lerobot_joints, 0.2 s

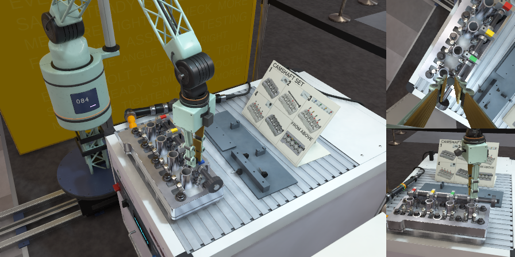R joints -13 45 91 0 43 169, 856 199 197, 0 0 -100, -41 91 0, 24. Torso joints 143. Camera 1572 -217 995, -67 39 -63, 50 87 0
{"j1.pos": -13.5, "j2.pos": 45.3, "j3.pos": 91.3, "j4.pos": 0.1, "j5.pos": 43.2, "j6.pos": 169.1, "grip.pos": 14, "t1.pos": 142.9}

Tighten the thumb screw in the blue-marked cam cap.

{"j1.pos": -13.5, "j2.pos": 45.5, "j3.pos": 91.4, "j4.pos": 0.1, "j5.pos": 43.0, "j6.pos": 168.6, "grip.pos": 22, "t1.pos": 142.7}
